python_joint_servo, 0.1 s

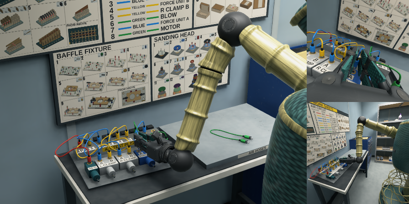R joints 116 -1 30 115 15 89 153, 797 32 102, 100 1 -7, 1 -100 0, 12. Torso joints 534. Base. Camera -415 922 931, 72 -57 -41, -63 -78 -2
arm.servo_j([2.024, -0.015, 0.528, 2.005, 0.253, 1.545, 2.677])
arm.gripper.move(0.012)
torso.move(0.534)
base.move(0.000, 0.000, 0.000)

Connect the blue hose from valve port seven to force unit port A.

arm.servo_j([2.022, -0.015, 0.527, 2.004, 0.252, 1.544, 2.677])
arm.gripper.move(0.000)
